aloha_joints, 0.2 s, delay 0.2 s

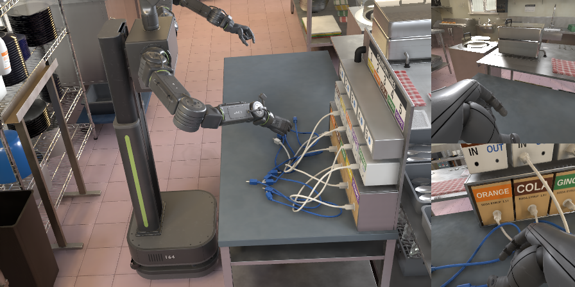R joints 69 64 -95 106 39 -28 113, 553 -210 97, 17 69 -70, 91 -39 -16, 14, tips 13 21 104, 13 58 105, 5 37 63, -9 34 55, -18 33 50. L joints 36 107 -53 135 37 -33 123, 446 355 228, 42 -50 -76, -77 -64 0, 17, tips 13 -19 104, 13 -60 105, 5 -37 62, -8 -34 56, -18 -33 50. Torso joints 723. Base. Camera 412 -1928 1178, -7 83 -55, 100 2 -9
[0.629, 1.864, -0.919, 2.351, 0.651, -0.572, 2.139, 0.21, 0.013, -0.019, 0.104, 0.013, -0.060, 0.105, 0.005, -0.037, 0.062, -0.008, -0.034, 0.056, -0.018, -0.033, 0.050, 1.211, 1.124, -1.659, 1.858, 0.683, -0.480, 1.965, 0.17, 0.013, 0.021, 0.104, 0.013, 0.058, 0.105, 0.005, 0.037, 0.063, -0.009, 0.034, 0.055, -0.018, 0.033, 0.050, 0.723, 0.000, 0.000, 0.000]

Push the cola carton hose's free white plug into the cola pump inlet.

[0.629, 1.862, -0.921, 2.350, 0.648, -0.572, 2.140, 0.21, 0.013, -0.019, 0.104, 0.013, -0.059, 0.105, 0.005, -0.037, 0.062, -0.008, -0.034, 0.056, -0.018, -0.033, 0.051, 1.477, 1.082, -2.018, 1.751, 1.264, -0.187, 1.312, 0.17, 0.013, 0.020, 0.104, 0.013, 0.058, 0.105, 0.005, 0.037, 0.062, -0.009, 0.034, 0.055, -0.017, 0.033, 0.050, 0.724, 0.000, 0.000, 0.000]
